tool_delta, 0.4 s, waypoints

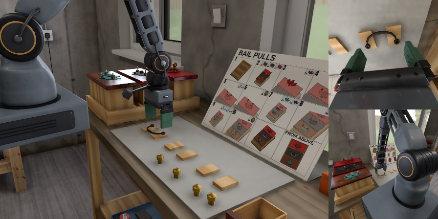R -20 321 861, 0 100 0, -50 0 87, 94. Base. Camera 376, 0 32 95, 100 0 0

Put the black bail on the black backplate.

R505497526500500499500 B500500500
